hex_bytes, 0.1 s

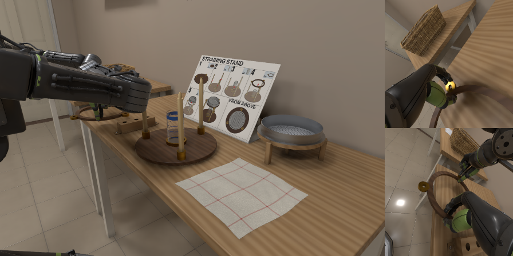R -379 339 962, 0 100 0, -20 0 98, 9, tips 15 35 123, 24 60 125, 6 60 125, -10 42 56, -22 42 51. L -421 339 1170, 0 100 0, 20 0 -98, 34, tips 15 -22 124, 23 -70 125, 6 -70 125, -10 -43 56, -22 -42 51. Base. Camera 395, 0 38 93, 100 1 0

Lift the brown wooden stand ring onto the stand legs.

7F77FE78E800800800FFF80080080080080080080080080080080080080080080080C80477D800800800CE5800800800800800800800800800800800800800800800800800800
